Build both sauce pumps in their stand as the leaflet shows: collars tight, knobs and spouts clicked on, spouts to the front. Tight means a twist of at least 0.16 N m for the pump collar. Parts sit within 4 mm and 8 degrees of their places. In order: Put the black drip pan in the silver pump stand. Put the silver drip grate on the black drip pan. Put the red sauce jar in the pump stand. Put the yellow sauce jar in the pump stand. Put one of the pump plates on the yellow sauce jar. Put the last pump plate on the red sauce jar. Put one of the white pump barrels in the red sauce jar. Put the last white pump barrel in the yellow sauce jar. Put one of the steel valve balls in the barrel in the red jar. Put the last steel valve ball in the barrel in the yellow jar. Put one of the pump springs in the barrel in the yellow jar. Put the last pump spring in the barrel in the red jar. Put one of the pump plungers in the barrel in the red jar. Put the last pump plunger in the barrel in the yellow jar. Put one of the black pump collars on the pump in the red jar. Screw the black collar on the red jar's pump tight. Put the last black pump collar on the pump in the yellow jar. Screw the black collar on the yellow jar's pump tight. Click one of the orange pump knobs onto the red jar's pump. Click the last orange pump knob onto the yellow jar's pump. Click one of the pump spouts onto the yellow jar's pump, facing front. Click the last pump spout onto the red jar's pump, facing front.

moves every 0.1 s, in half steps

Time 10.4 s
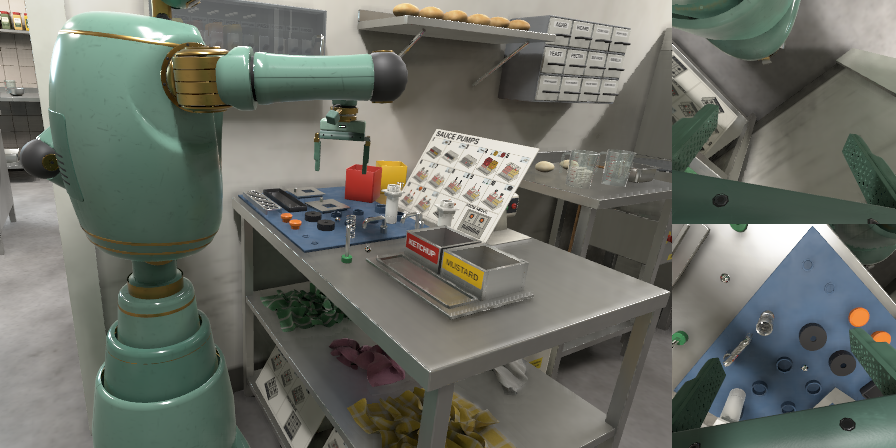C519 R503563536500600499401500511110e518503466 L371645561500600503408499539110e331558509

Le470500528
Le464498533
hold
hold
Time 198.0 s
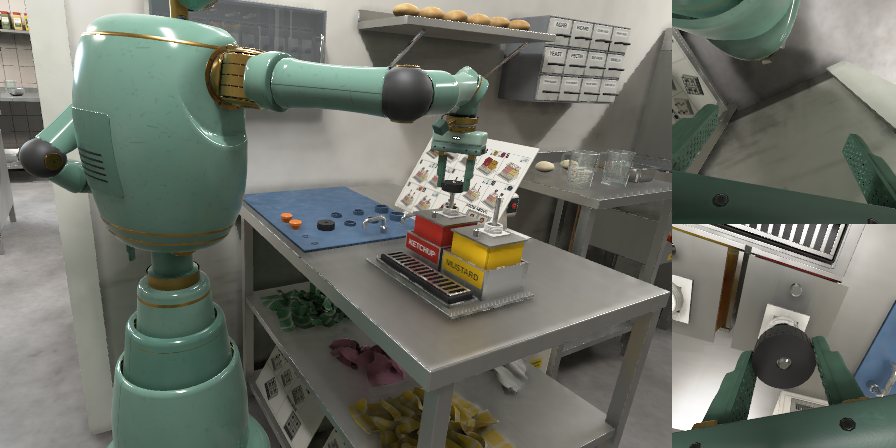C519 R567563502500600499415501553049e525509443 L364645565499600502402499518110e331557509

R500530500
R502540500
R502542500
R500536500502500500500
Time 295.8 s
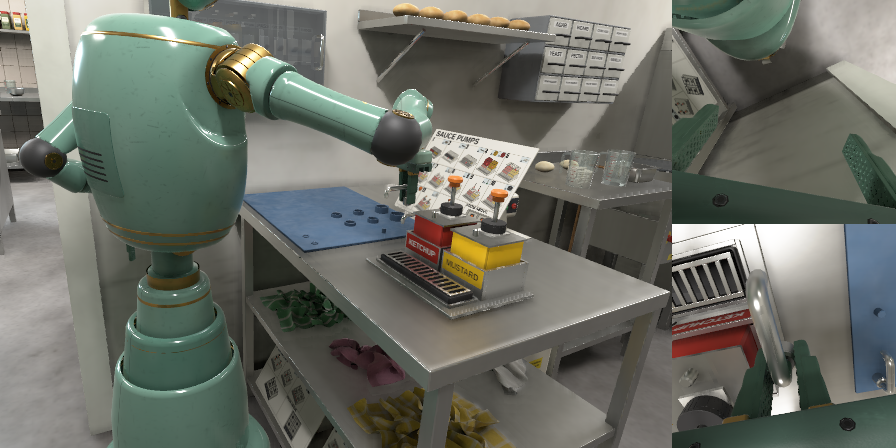C519 R545575513504600501453501588019e523525442 L364645565499600502402499518110e331557509

R539462395498500504500
R543466399498500504500
R550468402
R556472404498500502500
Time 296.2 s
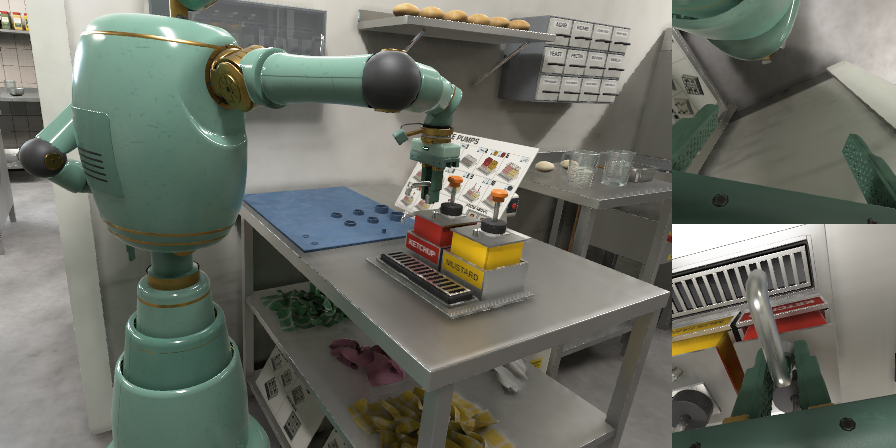C519 R554567491502600501452500588019e517501429 L364645565499600502402499518110e331557509

R562480406498500502500
R564488409498500502500
R564500415
R559512428498500500500
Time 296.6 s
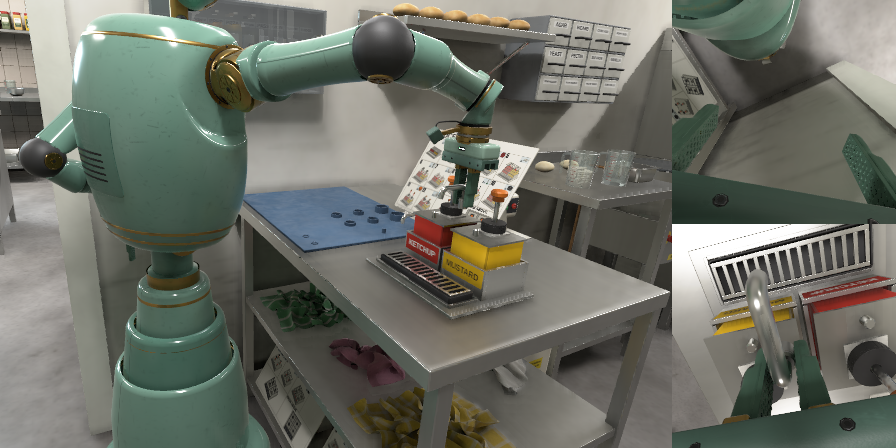C519 R566565475500600500452500588019e513493427 L364645565499600502402499518110e331557509

R537524455
R515530483498500500500
R502522498
hold
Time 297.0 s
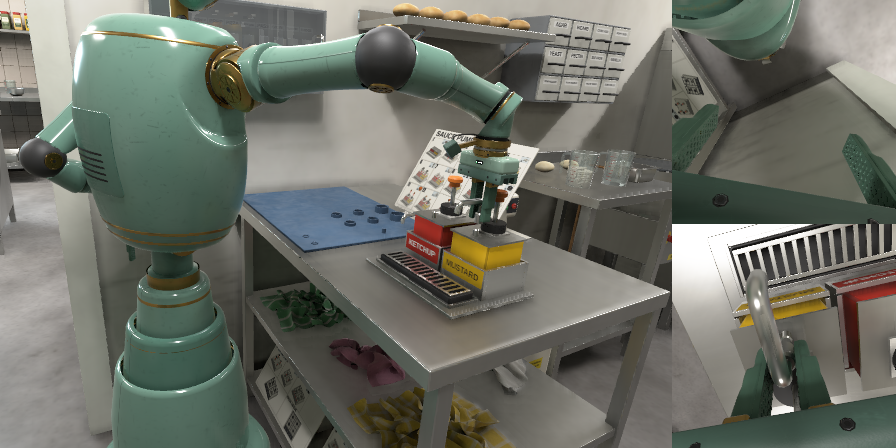C519 R573570467500600499452500588019e515496428 L364645565499600502402499518110e331557509

hold
hold
R498506502
R496512504498500500500
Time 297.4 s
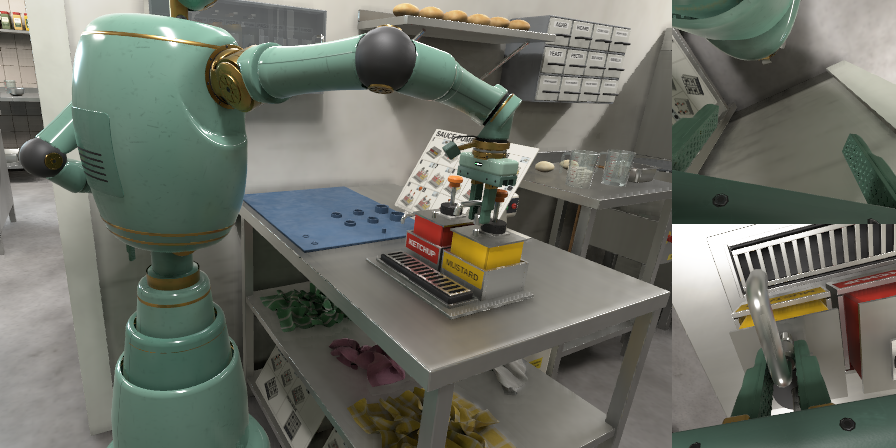C519 R573571467500600499452501588019e515497428 L364645565499600502402499518110e331557509

R496516502
R498516500498502498500
R498518500
R498518500500500500500
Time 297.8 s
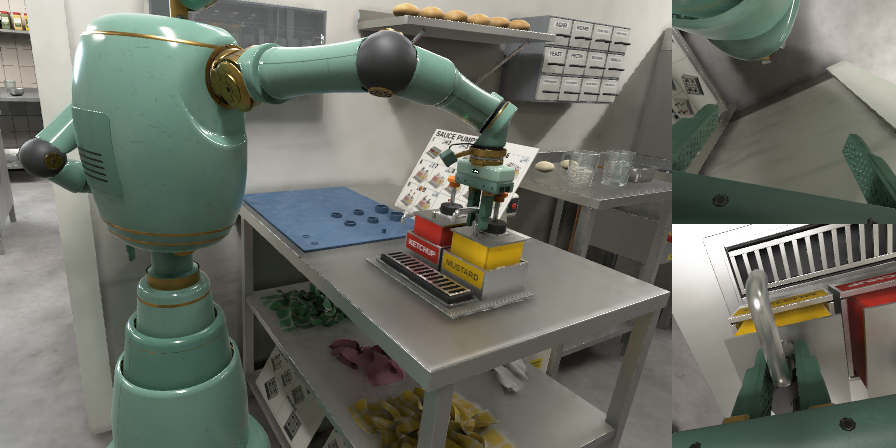C519 R572575467500600498453502588019e515498428 L364645565499600502402499518110e331557509

R500516500
R502516500
R500512500
R500510498
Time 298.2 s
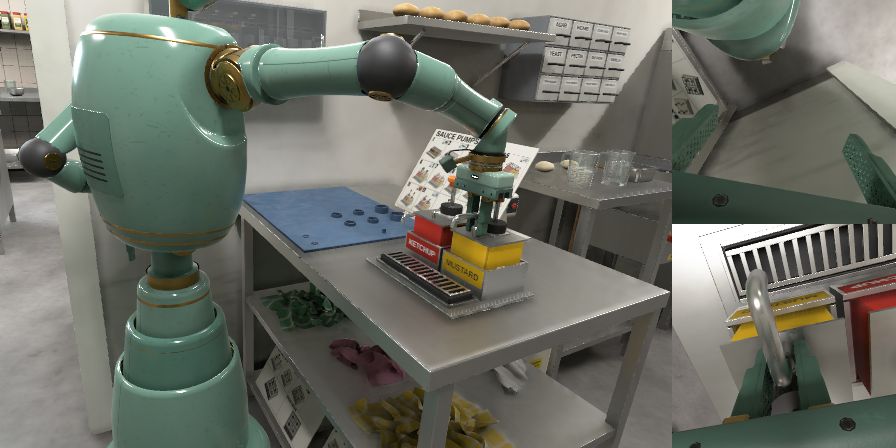C519 R572577467500600498453502588019e516499428 L364645565499600502402499518110e331557509

R502510498
hold
R500506498
R500502498
hold
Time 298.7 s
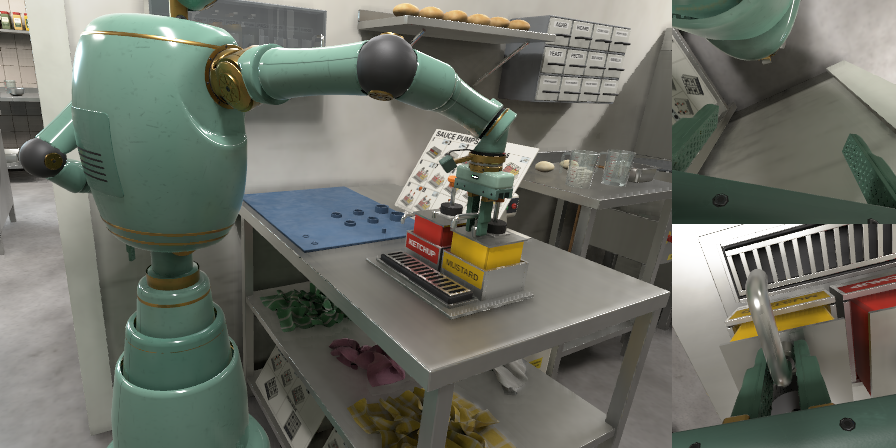C519 R572577467500600498453502588019e516499428 L364646565499600502402499518110e331557509

R500500498
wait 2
R500500498500500500515
R500500498500500500511
R500500500
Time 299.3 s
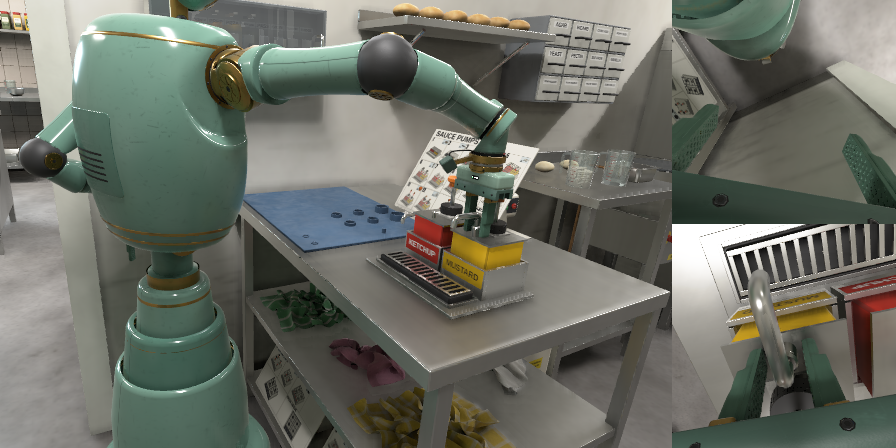C519 R572577466500600498453502588030e516499428 L364645565499600502402499518110e331557509

hold
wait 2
R500486500
R498468502
R493440509
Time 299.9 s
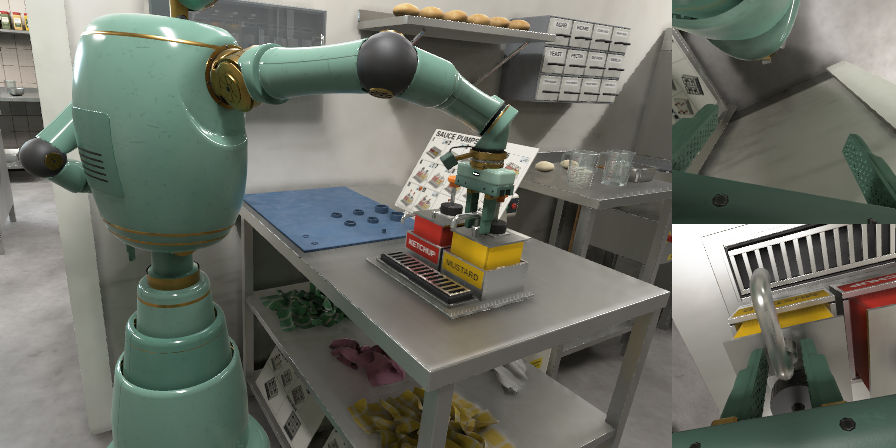C519 R572574467500600498453502588030e515498428 L364645565499600502402499518110e331557509

R483424521500500500504
R465442550e494486496
R449476578500500500500e504506504
R444498596502500498500e513532507
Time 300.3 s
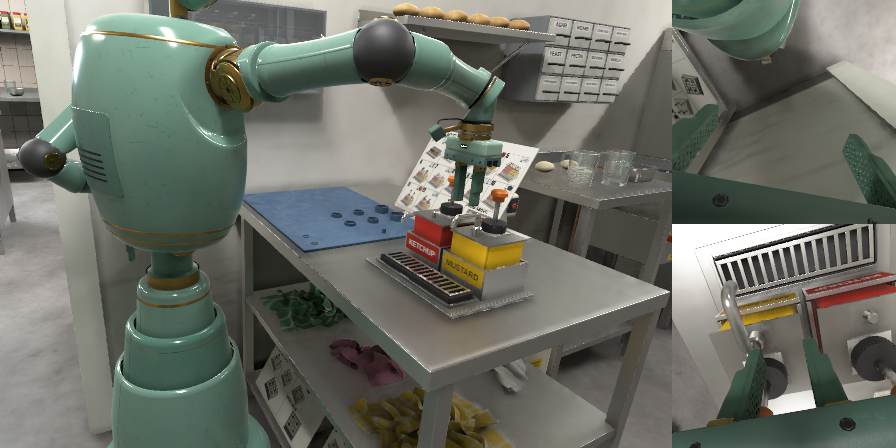C519 R567563474501600499453502588034e514494428 L364645565499600502402499518110e331557509

R445508600
R451514602
R459520601502500500500
R469524604502502498505
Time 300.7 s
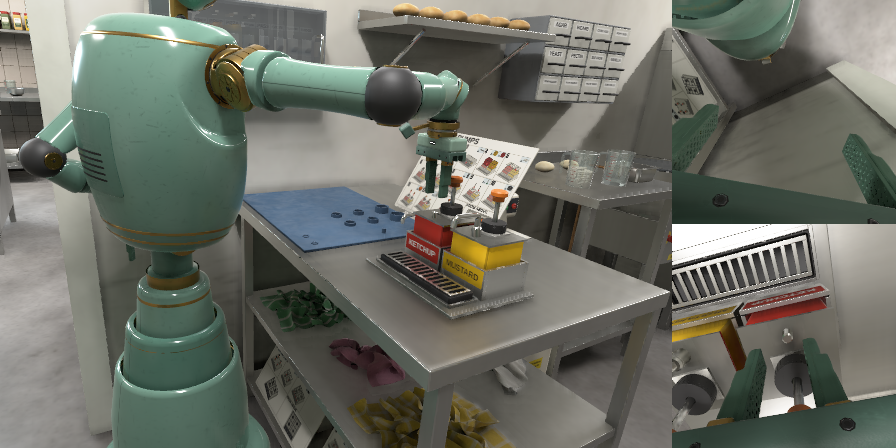C519 R555566497502600499453502588034e520513434 L364645565499600502402499518110e331557509

R475524608502502498503
R483526611502500498500
R492530613
R501534610502500498500
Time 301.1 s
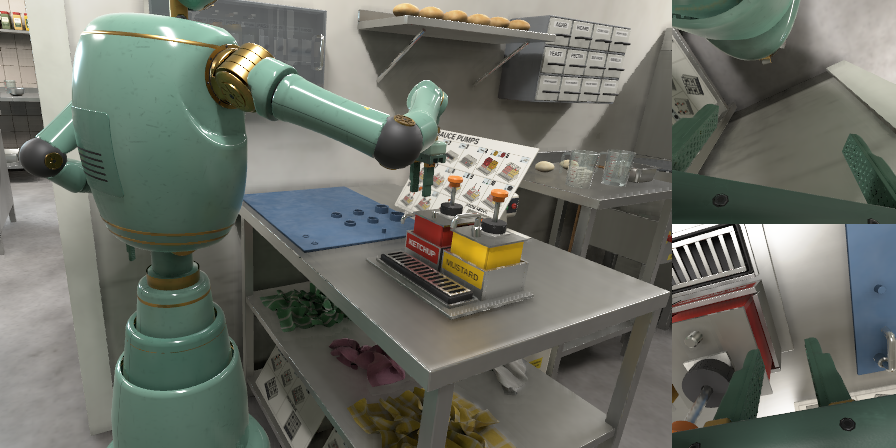C519 R552571520503600500454501589037e526531454 L364645565499600502402499518110e331557509

R511536607
R519540603504500496500
R523542603504500496504e489544609
R529542600e483538611
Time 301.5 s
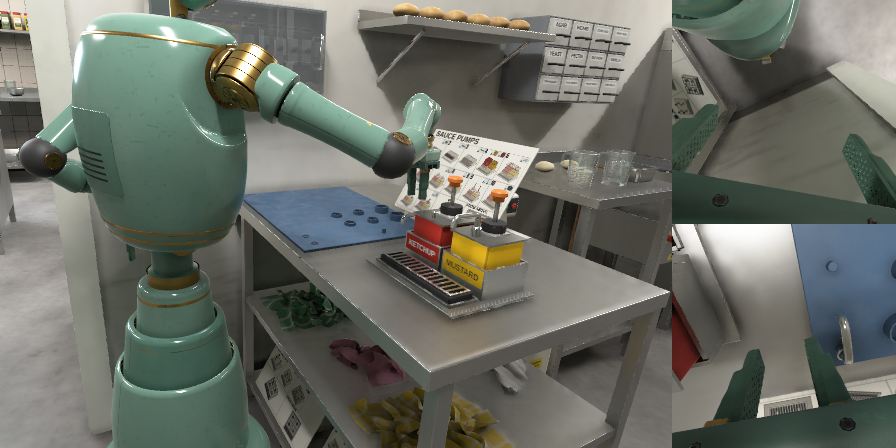C519 R555579542505600501454501589041e526541477 L364645565499600502402499518110e331557509

R535544596502500498500
R538544588502500496500
R535540578
R528532558
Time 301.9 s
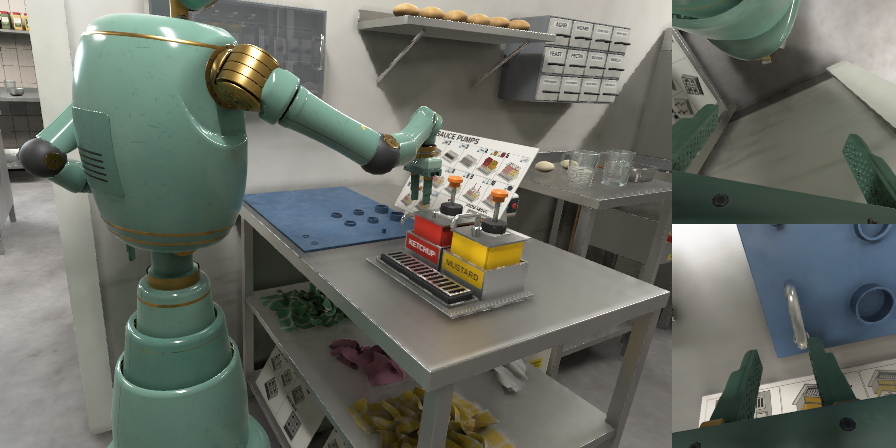C519 R561587560505600501454501589041e522542500 L364645565499600502402498518110e331557509

R521524537
R513514515
R506506502
R502502496502500498500
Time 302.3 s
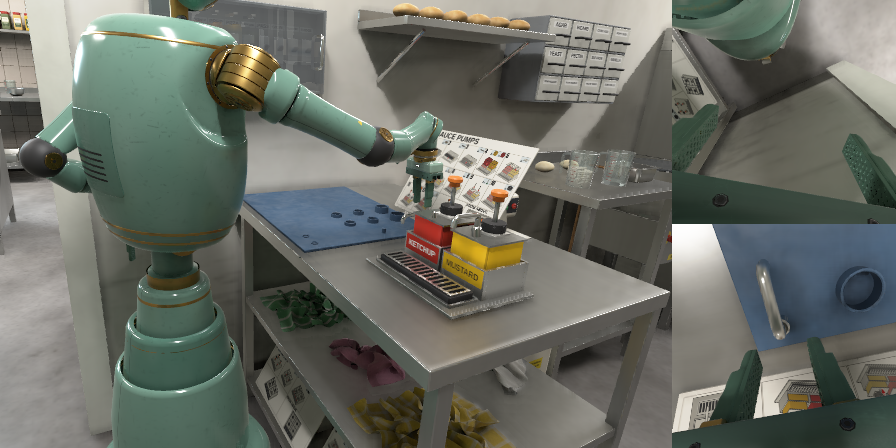C519 R565591567506600502454501589041e520540506 L364645565499600502402499518110e331557509

hold
hold
hold
hold
R502500498
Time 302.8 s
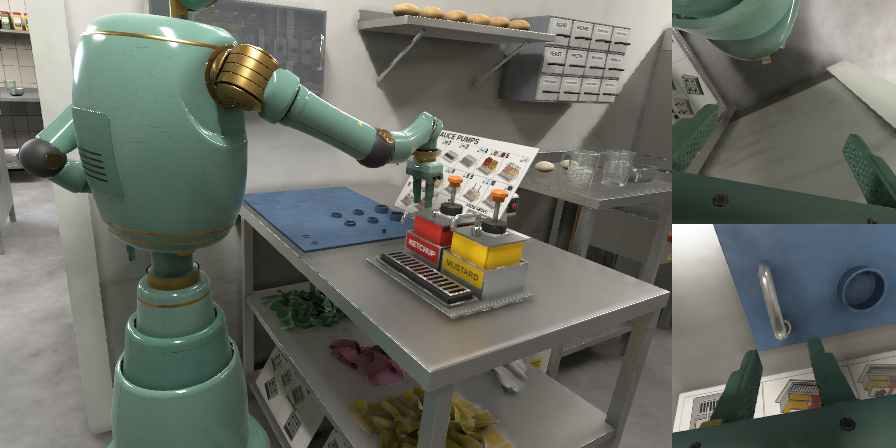C519 R565591566507600502454501589041e520541505 L364645565499600502402499518110e331557509

hold
hold
hold
R500510498
R500522498502498500500
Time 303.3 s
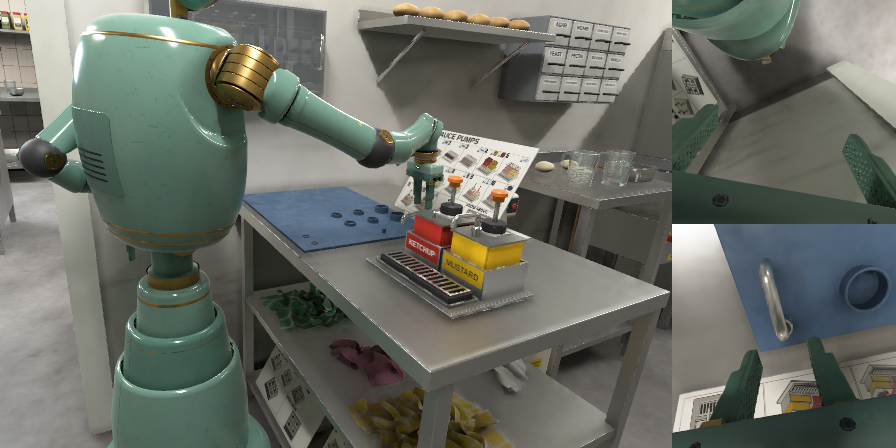C519 R565593566507600502454501589041e520541505 L364645565499600502402499518110e331557509

R498536498
R500544498
R500550500
R500550500
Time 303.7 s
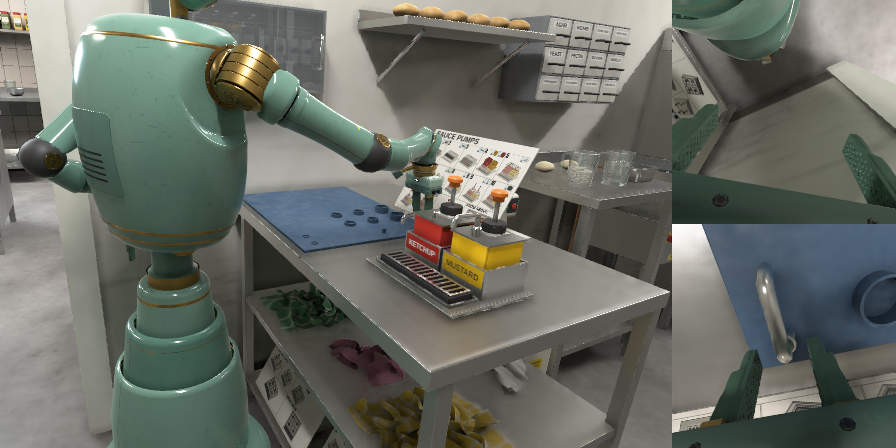C519 R565602566506600503453500588041e519544506 L364645565499600502402499518110e331557509

R500538500
R500524500
R500510500
hold
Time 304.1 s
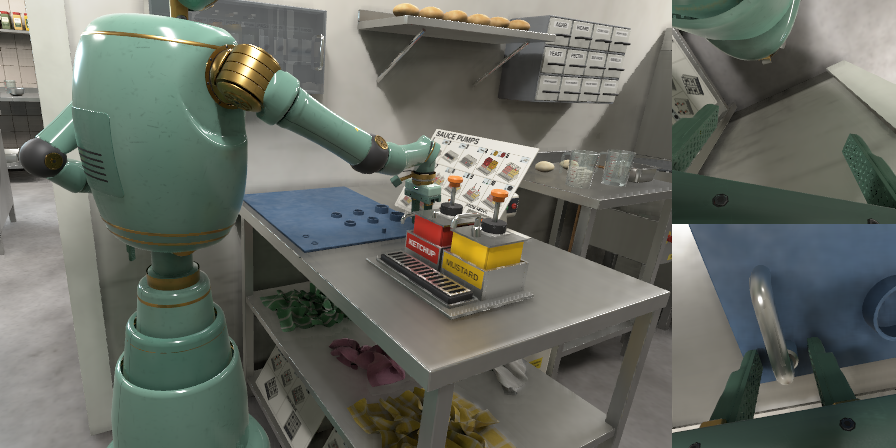C519 R565607566507600503453500588041e517545507 L364645565499600502402499518110e331557509

hold
R500500500500500500460
hold
R500498500
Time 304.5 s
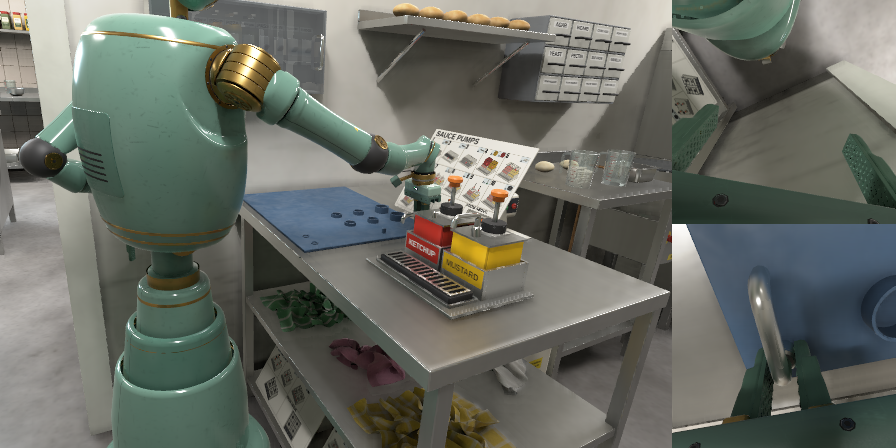C519 R565607566507600503453500588019e517545507 L364645565499600502402499518110e331557509

hold
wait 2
R500484498
R500468498
R498438496
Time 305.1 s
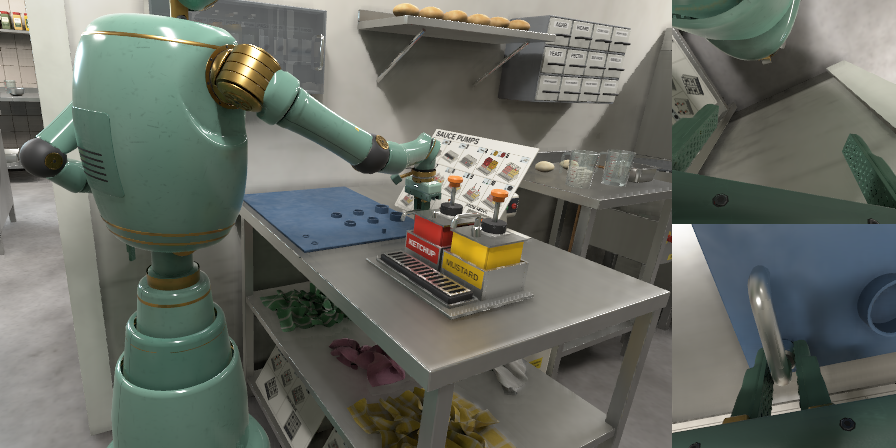C519 R565604566507600503453500588019e518545506 L364645565499600502402499518110e331557509

R493416488
R480412469498500502500
R468426444
R461444420498500504500
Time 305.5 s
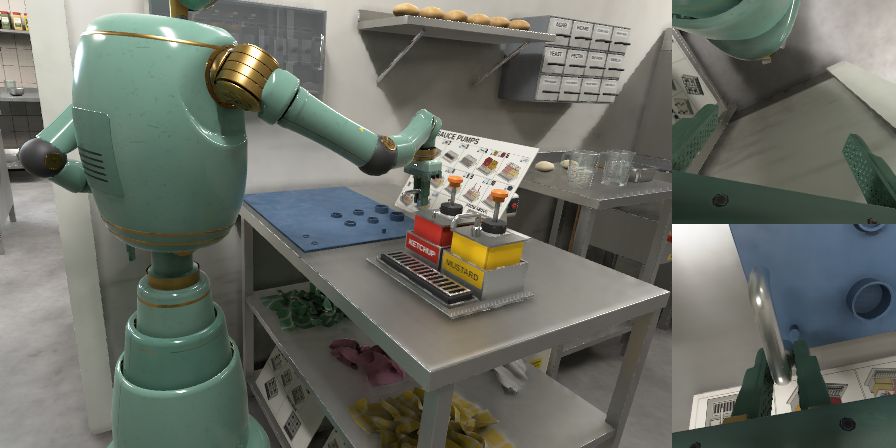C519 R562587560507600503453500588019e522544496 L364645565499600502402499518110e331557509

R460456407496500504500
R463462400496500506500
R469464398496500506500
R477464393496500506500
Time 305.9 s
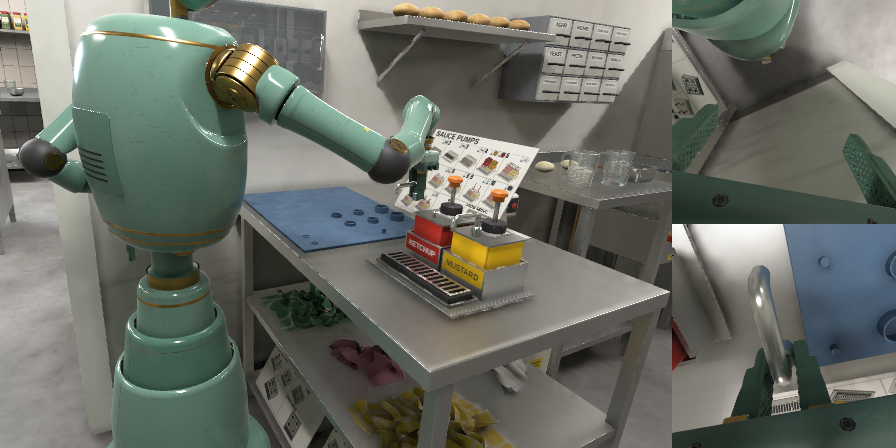C519 R554579540506600502453501588019e525542474 L364645565499600502402499518110e331557509

R485464391496500506500
R493464390496500506500
R499464392
R507462393498500506500
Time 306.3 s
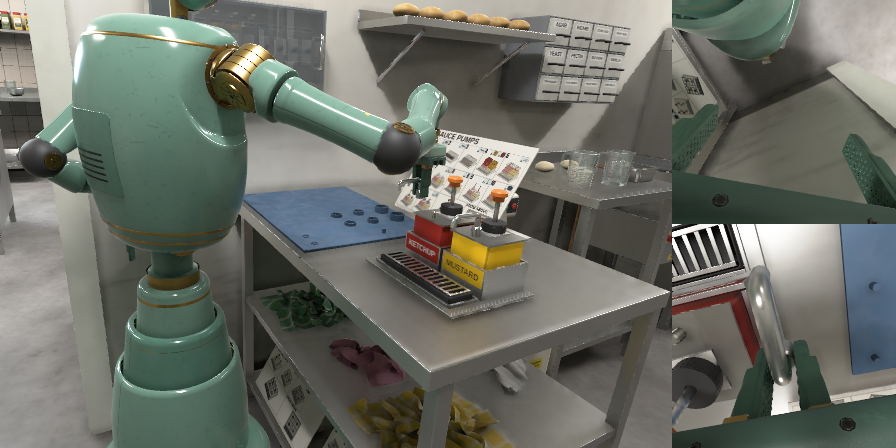C519 R553571517503600501453501588019e525532451 L364645565499600502402499518110e331557509

R513464397498500506500
R518476407e477436427
R519490421496500502500e478440443
R513510453
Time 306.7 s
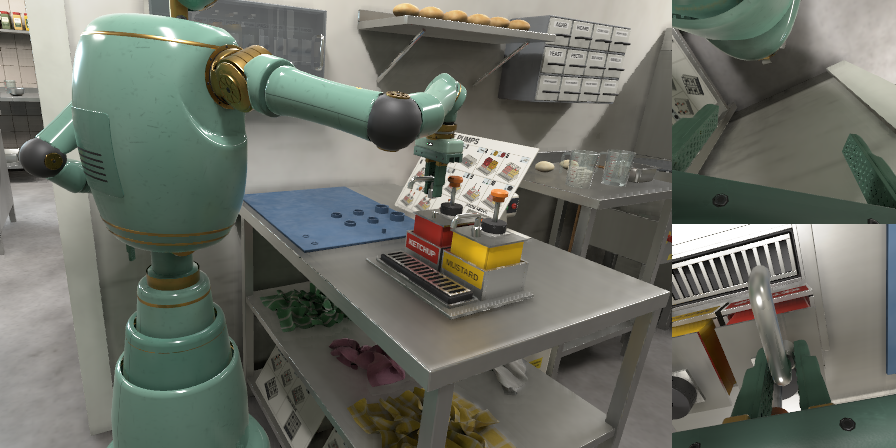C519 R556567498500600500453500588019e520518436 L364645565499600502402499518110e331557509

R505522482
R500518498
R500506500
hold
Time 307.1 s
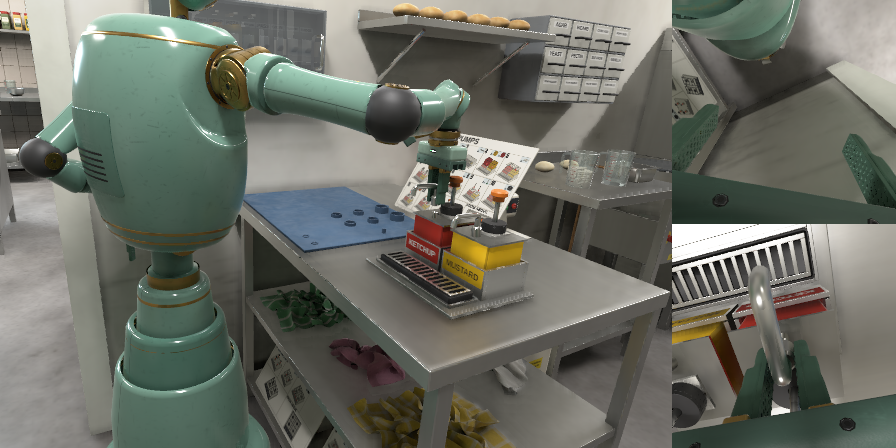C519 R557570496500600499453501588019e520516434 L364645565499600502402499518110e331557509

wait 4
R498498502
hold
hold
hold
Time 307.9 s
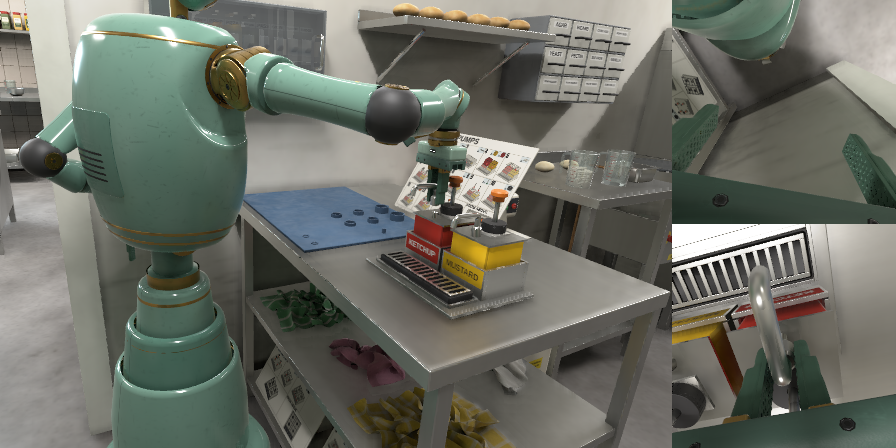C519 R557570496500600499453501588019e520517434 L364645565499600502402499518110e331557509

R502506498
R502514498502502500500
R502518498
R504516498500502500500
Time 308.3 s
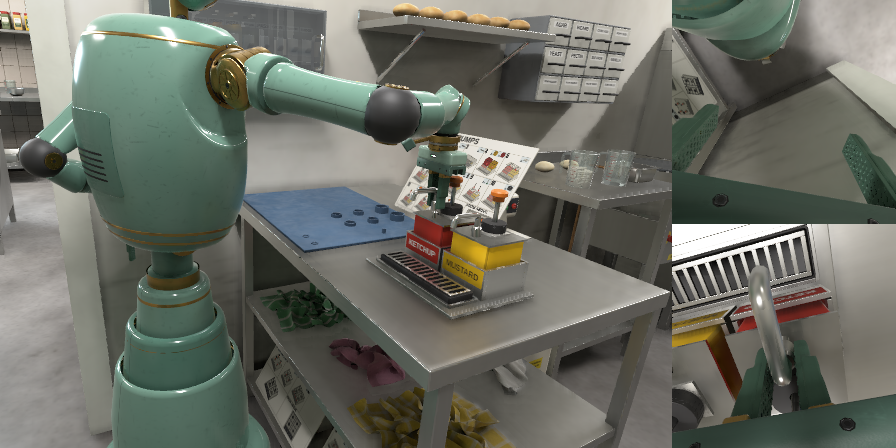C519 R557573496500600500454500589019e520517434 L364645565499600502402499518110e331557509

R502516500
R500516500
R500516498
R500514498
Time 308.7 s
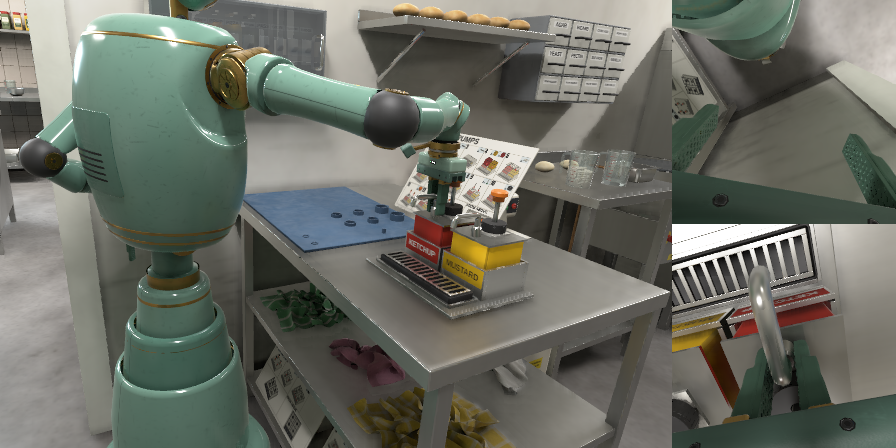C519 R557576496500600499454500589019e519518434 L364645565499600502402499518110e331557509

R500512498
R498512498
hold
hold
R498504498
